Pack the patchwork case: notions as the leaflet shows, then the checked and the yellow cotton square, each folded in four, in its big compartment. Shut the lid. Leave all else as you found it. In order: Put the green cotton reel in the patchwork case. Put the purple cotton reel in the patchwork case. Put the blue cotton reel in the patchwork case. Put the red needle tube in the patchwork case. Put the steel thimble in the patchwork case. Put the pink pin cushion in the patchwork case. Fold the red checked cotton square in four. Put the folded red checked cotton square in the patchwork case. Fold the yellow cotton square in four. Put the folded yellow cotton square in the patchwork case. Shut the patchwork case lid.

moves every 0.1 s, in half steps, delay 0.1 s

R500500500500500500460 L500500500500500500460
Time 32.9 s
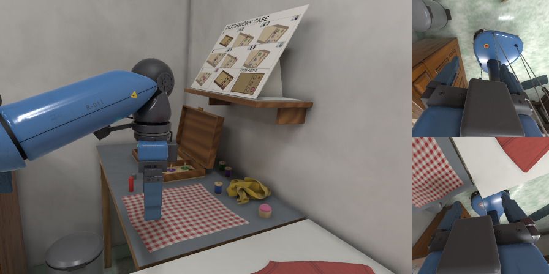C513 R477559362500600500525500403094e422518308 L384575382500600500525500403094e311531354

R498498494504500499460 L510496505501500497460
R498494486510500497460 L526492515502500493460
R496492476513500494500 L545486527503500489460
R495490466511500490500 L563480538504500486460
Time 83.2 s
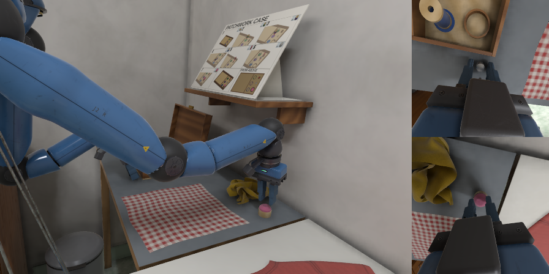C513 R554589430511598513575500434025e481542380 L436599484530594516548500412033e360574429

L500498500500500500468
hold
hold
hold
hold
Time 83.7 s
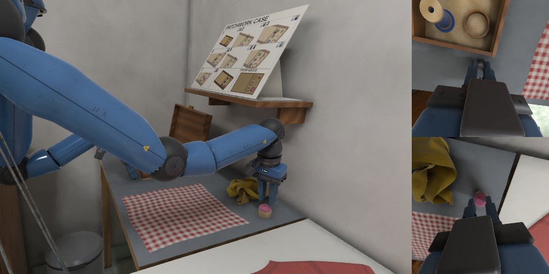C513 R554589430511598513575500434025e481542380 L436599484530594516548500412018e360574429

hold
L500496500
L500476500
L502454506501502497500
L514448529506508487500
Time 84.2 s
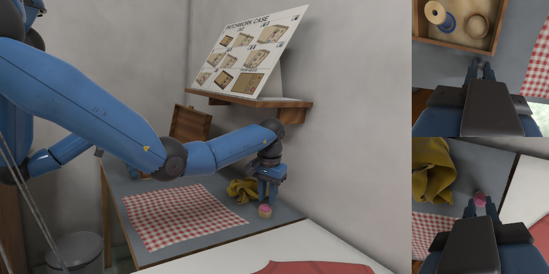C513 R554589430511598513575500434025e481542380 L436593484531594517547500412018e362575430

L531454549510514480500
L556466555510514484500
L577478555506510494500
L583494547501508504500
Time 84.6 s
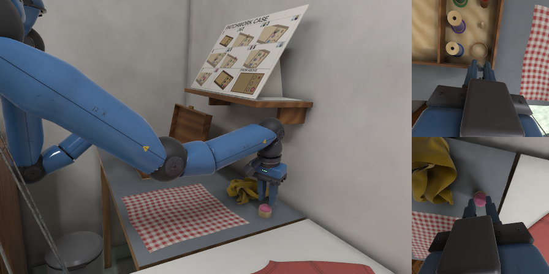C513 R554589430511598513575500434025e481542380 L448586496542589519539501408018e373575439

L578508540497508509500
L570518534493508511500
L560524529494508513500
L542520520495506510500
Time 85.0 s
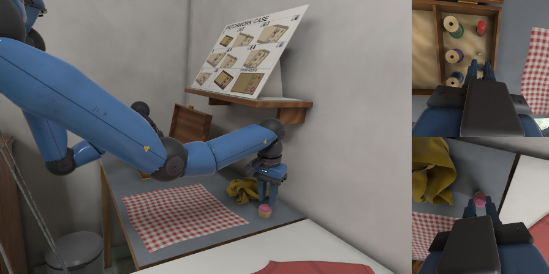C513 R554589430511598513575500434025e481542380 L464589504535593513533500406018e388572452

L527512510497502505500
L512504504499500503500
hold
hold
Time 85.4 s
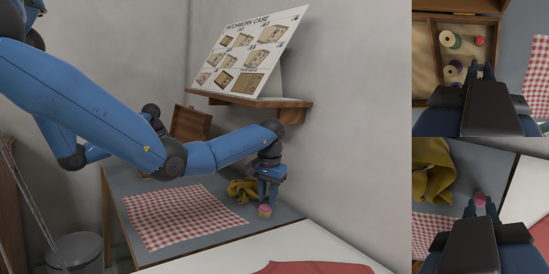C513 R554589430511598513575500434025e481542380 L468591506532594511532500405018e392571454

hold
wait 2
L500504500
L499510503
L499512503
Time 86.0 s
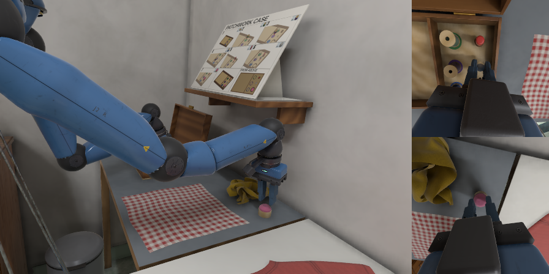C513 R554589430511598513575500434025e481542380 L468592506532594511532500405018e392571454

L501510502
L500510500
L500512500
L503516501
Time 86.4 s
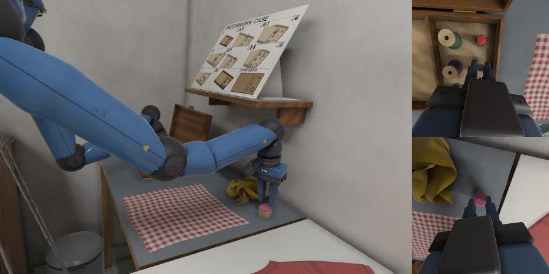C513 R554589430511598513575500434025e481542380 L467594506532594511532500405018e391571454

L503516501
L503512501
L504510501
L504510501
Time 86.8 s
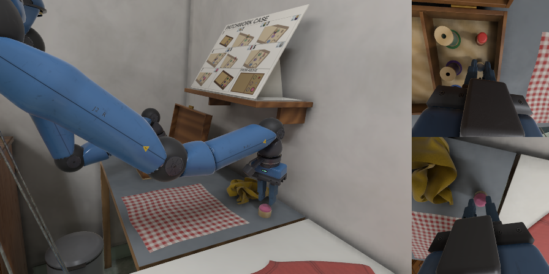C513 R554589430511598513575500434025e481542380 L467597506532594511532500405018e390571453

hold
hold
L501500502
hold
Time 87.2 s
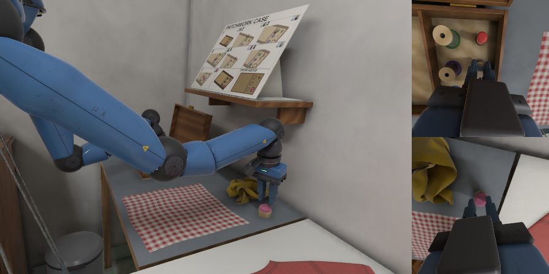C513 R554589430511598513575500434025e481542380 L467597506532594511532500405018e390572453

hold
hold
L500500500
hold
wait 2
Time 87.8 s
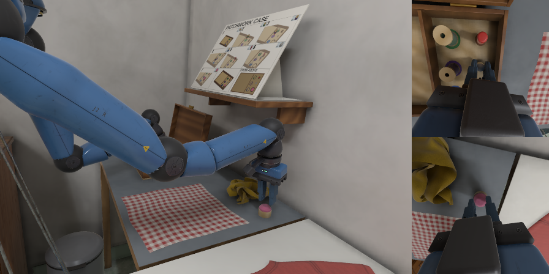C513 R554589430511598513575500434025e481542380 L467597506532594511532500405018e390572453

L500500500500500500510
hold
hold
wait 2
L500488500
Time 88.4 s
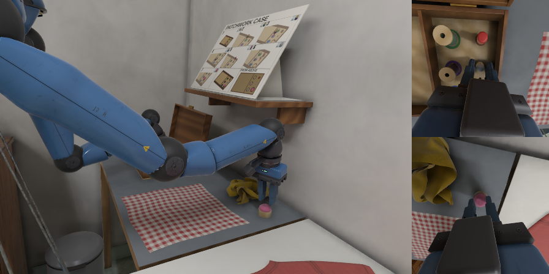C513 R554589430511598513575500434025e481542380 L467597506532594511532500405028e390572453

L497470499
L496454506501500497500
L494444519503500495500
L495436537504500492500
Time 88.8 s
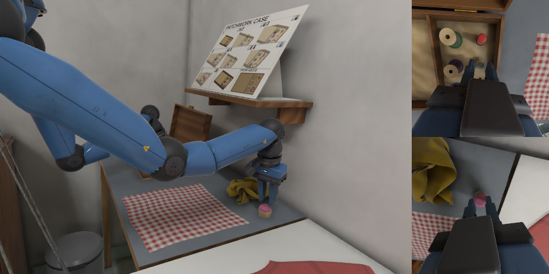C513 R554589430511598513575500434025e481542380 L466590507534593511532500405028e392571455

L499434555504500486500
L507436565505500482500
L515438566508500479500
L509456566508500480500
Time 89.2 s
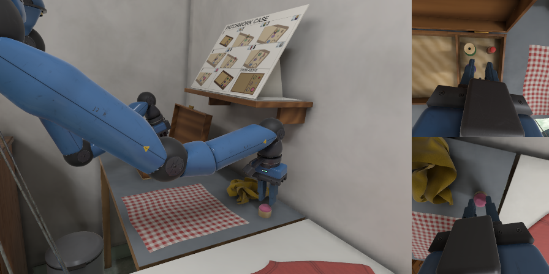C513 R554589430511598513575500434025e481542380 L467575520544588515532500405028e395567464

L491486568505500484500
L483504556503500489500
L487506536502500493500
L494504519
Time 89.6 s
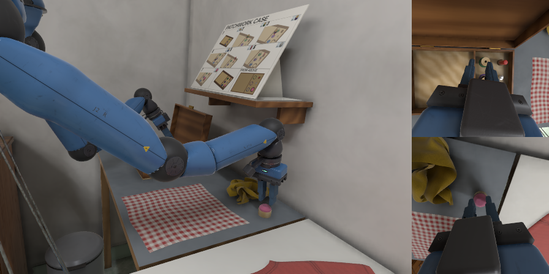C513 R554589430511598513575500434025e481542380 L466572533554583517532499405028e393566468

L497502505502498499500
hold
hold
hold
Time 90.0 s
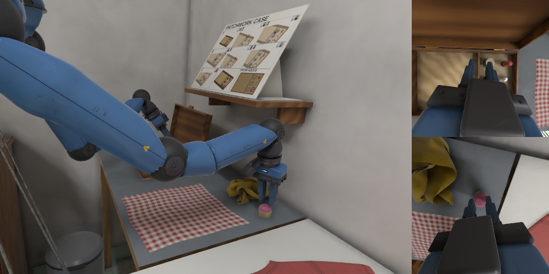C513 R554589430511598513575500434025e481542380 L465573534554582518532500405028e393567468

R500500500500500500529
R500510500
R499522498
R497528499
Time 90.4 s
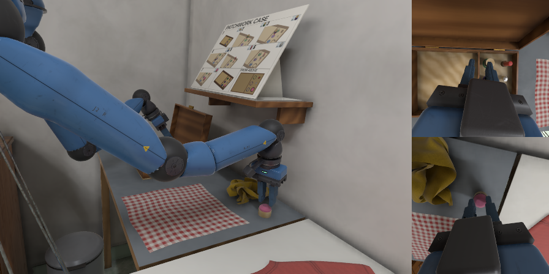C513 R554592430511599513575500434039e481542380 L465573534554582519532500405028e393567468

R497526499
R499522498
R499518498
R500510500
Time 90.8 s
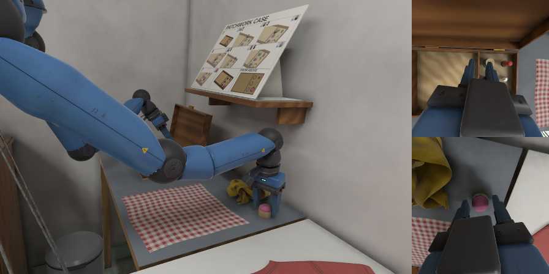C513 R554597430511599513575500434054e480543379 L465573534554582519532500405028e393567468

R500504500
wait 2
R500498500500500500460
R500498500500500500460
R500498500500500500460
hold
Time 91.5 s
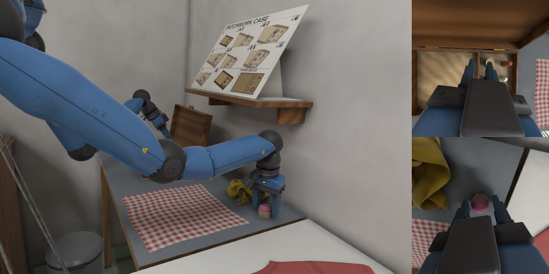C513 R554598430511599513575500434054e480543379 L465573534554582519532500405028e393567468

R500500500499500498460
R498500501500500500461
R498496501
R498476501500500500500
